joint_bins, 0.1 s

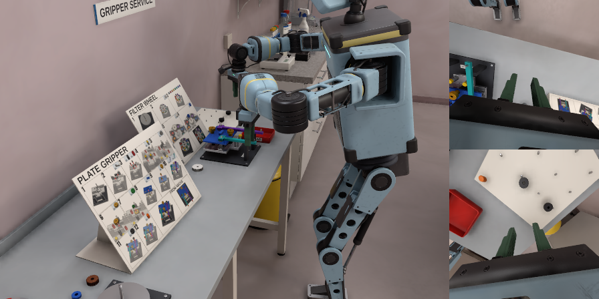R joints 77 62 -70 96 79 -89 -8, 465 -394 129, -1 0 -100, 64 -77 -1, 35. L joints 95 47 -89 120 -96 89 59, 388 189 169, 0 0 -100, 25 97 0, 30. Torso joints 497. Base. Camera 336 1596 828, 9 -89 -44, -100 -9 -1

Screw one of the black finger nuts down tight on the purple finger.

129 123 127 111 127 131 89 82 127 142 129 136 128 127 122 76 128 128 128 128
